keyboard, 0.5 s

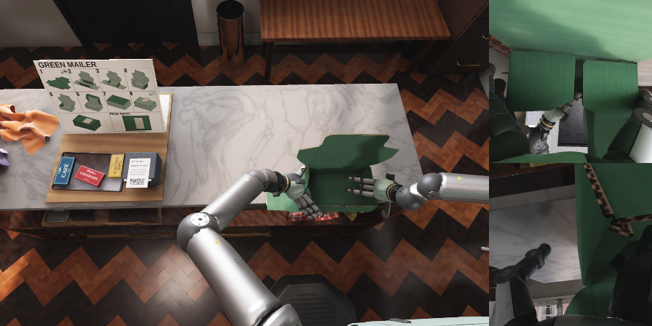R 495 1054 371, -4 88 48, -100 -5 1, 55, tips 0 -38 143, 23 98 134, 0 35 143, -23 94 136. L 267 1049 347, 82 58 5, -6 1 100, 126, tips 0 98 129, 23 -98 131, 0 -94 134, -23 -101 131. Base. Camera 1940, 1 92 40, 100 -1 0

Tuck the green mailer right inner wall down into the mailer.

R> a14 f4 w4 x17 thumb 0 5 -3 middle 0 -6 -3 ring 0 -4 3
